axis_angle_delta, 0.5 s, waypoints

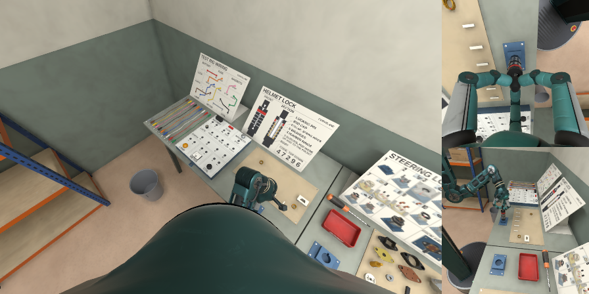R 320 -161 124, 0 0 -100, -16 99 0, 13, tips 0 -15 135, 13 7 136, -12 7 136. Base. Camera 102 -2 833, 57 -1 -82, -2 -100 0

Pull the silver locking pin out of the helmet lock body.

position: 0.2 -1.0 6.0; rotation: -0.17 0.41 -0.90 0.3; gripper: 0.0; thumb: 0.0 0.7 -0.4; index: -1.1 -0.6 -0.7; middle: 1.1 -0.6 -0.8
base: 0.0 0.0 0.0
